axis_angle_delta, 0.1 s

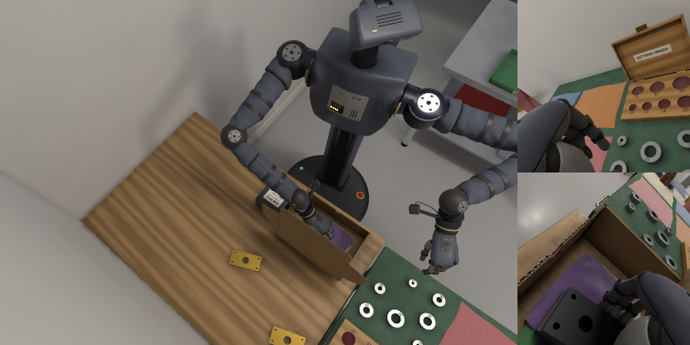R 429 86 52, 4 -1 -100, 10 99 0, 52, tips 15 12 124, 21 79 125, 4 80 125, -12 80 121, -27 75 109. L 459 421 302, 19 -1 -98, -89 -41 -17, 13, tips 15 -27 124, 15 -67 126, 6 -43 74, -10 -40 66, -22 -39 59. Base. Camera 866 133 1386, -37 -25 -89, -49 87 -5

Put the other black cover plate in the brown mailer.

right position: 0.0 -0.1 -0.5; gripper: 3.7; thumb: 0.1 3.3 -0.8; index: -0.1 -1.8 -0.3; middle: 0.1 -1.0 -0.2; ring: 0.1 -0.4 0.0; little: 0.0 0.0 0.0
left position: 0.0 0.0 0.0; thumb: 0.0 0.0 0.0; index: -0.1 0.1 0.0; middle: 0.0 0.0 0.0; ring: 0.0 0.0 0.0; little: 0.0 0.0 0.0
base: 0.0 0.0 0.0
